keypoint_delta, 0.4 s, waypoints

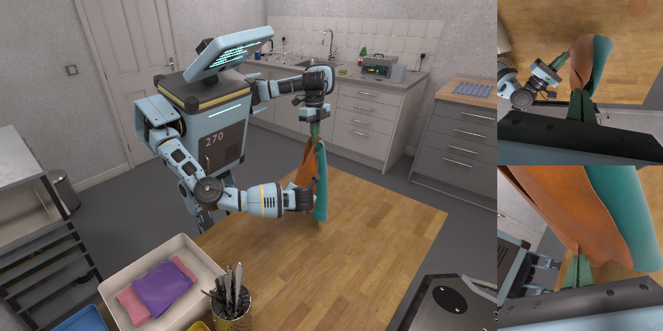R 168 692 865, 7 53 84, 86 40 -32, 2. L 231 475 913, 7 98 -20, 86 4 51, 2. Base. Camera 1651, -2 54 84, 100 4 0

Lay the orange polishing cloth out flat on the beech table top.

R481480479514522484506517485 L505502495496501502508500501 B500500500
